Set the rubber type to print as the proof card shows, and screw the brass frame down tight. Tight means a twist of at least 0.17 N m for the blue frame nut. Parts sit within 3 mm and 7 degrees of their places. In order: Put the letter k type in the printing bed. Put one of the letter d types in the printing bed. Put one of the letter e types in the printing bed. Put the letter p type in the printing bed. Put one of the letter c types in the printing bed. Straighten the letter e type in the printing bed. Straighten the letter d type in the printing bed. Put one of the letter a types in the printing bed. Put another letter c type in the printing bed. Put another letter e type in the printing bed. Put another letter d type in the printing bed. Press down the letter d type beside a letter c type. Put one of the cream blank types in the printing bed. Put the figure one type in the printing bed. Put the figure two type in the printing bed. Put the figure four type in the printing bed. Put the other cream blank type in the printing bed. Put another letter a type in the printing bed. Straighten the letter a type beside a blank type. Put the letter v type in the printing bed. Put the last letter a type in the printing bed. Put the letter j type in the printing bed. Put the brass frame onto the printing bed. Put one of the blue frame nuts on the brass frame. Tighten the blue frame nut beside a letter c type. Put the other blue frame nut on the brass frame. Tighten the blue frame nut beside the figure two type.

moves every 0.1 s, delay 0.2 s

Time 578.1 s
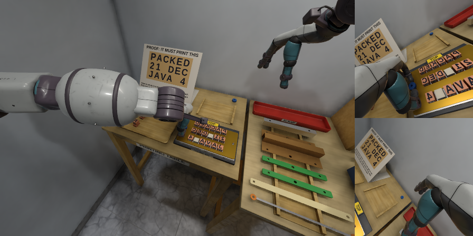C546 R585561365500600500495500600119t521486652i530630654m506630654e657564269 L507617348500600500475500403014t526466633i526420635m508445590e385544312 E497546

Lt499495499i501506499
hold
L500501500t499496499
Lt499496499
hold
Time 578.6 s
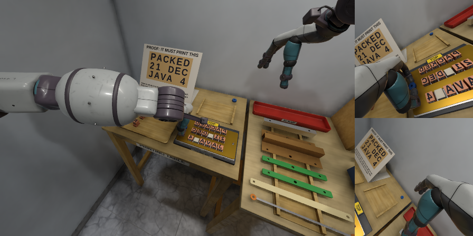C546 R585561365500600500495500600119t521486652i530630654m506630654e657564269 L507617348500600500475500403009t526463633i527424636m508445590e385544312 E497546

Lt498496499
Li501505498
hold
hold
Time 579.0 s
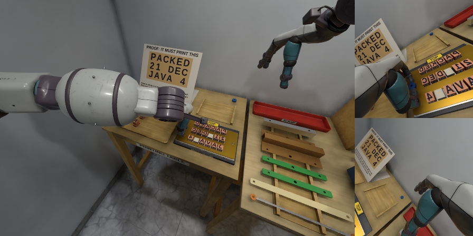C546 R585561365500600500495500600119t521486652i530630654m506630654e657564269 L507617348500600500475500403009t525463634i527424636m508445590e385544312 E497546

Lt500501500i501498500
Lt500503500i501496500
Li501496500
Lt501502500i500497500
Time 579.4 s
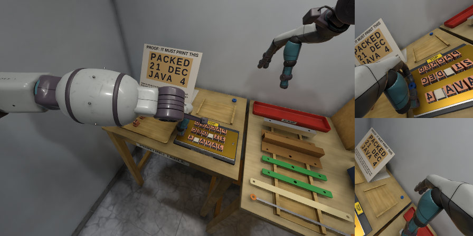C546 R585561365500600500495500600119t521486652i530630654m506630654e657564269 L507617348500600500475500403010t524464634i528423636m508445590e385544312 E497546

Li498499500
Lt502501500
Lt502500500
Lt501498499i500503499
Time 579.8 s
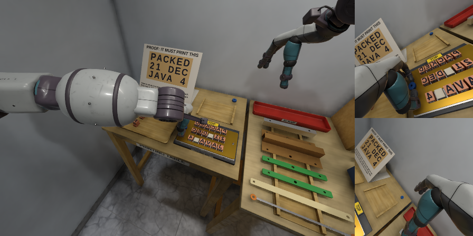C546 R585561365500600500495500600119t521486652i530630654m506630654e657564269 L507617348500600500475500403014t525467633i526419636m508445590e385544312 E497546

Lt501496499i501506499
Lt500494499i501508499
Lt499494499i501506499
hold
hold
